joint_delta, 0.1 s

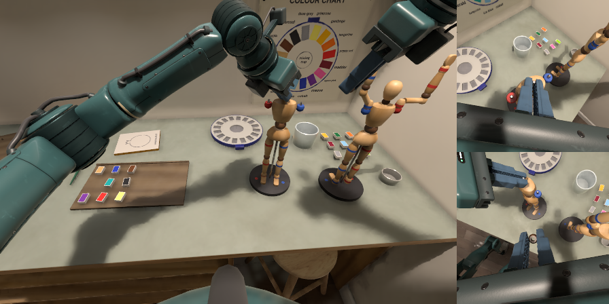R joints 93 52 -53 107 96 -104 18, 454 -213 367, 33 26 -91, 62 -79 0, 14. L joints 83 5 -62 83 63 -74 20, 549 -129 301, 44 -56 -71, -79 -62 0, 5. Torso joints 373. Base. Head 0 41. Camera 113 0 508, 75 0 -66, 0 -100 0

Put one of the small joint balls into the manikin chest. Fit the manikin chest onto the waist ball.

R501500500500500500501486 L505498502498502495501496 B500500500
